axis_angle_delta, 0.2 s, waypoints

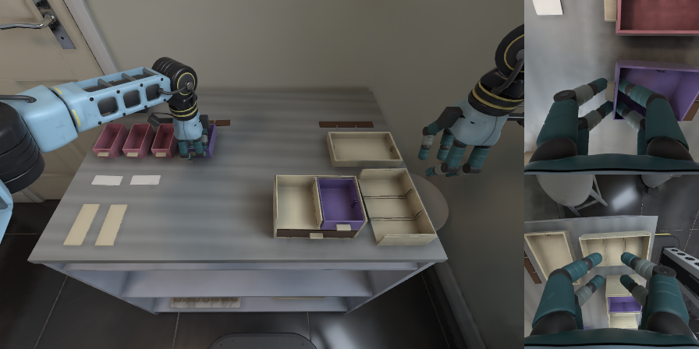R 435 -338 167, 0 1 -100, -100 4 1, 24, tips 19 -20 131, 19 20 131, -19 20 131, -19 -20 131. L 586 174 30, 0 0 -100, 100 0 0, 8, tips 18 12 130, 19 -13 131, -19 -3 129, -19 10 130. Base. Head 0 53. Camera 129 -1 534, 60 0 -80, 0 -100 0

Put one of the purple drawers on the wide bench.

right position: 0.0 0.0 0.0; rotation: -0.26 -0.26 -0.93 0.8; thumb: 0.0 -0.1 0.0; index: 0.0 0.1 -0.1; middle: 0.0 0.0 0.0; ring: 0.0 0.0 0.0
left position: 0.0 0.0 -0.5; rotation: -0.01 -0.87 0.49 0.1; gripper: 0.0; thumb: 0.0 -1.3 -0.6; index: 0.0 2.4 -1.3; middle: 0.0 1.3 -0.8; ring: 0.0 -1.8 -0.9
base: 0.1 -0.1 0.0
head: -0.3 -0.1
